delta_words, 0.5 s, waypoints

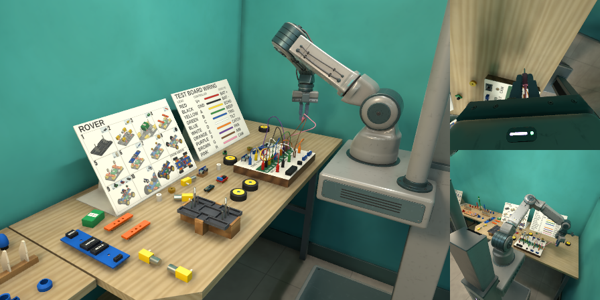R 363 464 1539, 0 100 -10, 99 -1 -15, 11. Base. Camera 609, 1 38 93, 100 -2 0

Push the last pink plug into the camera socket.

R left 64 up 21 near 18 tipnear 22 ccw 5 tipleft 3 close 10 B500500500
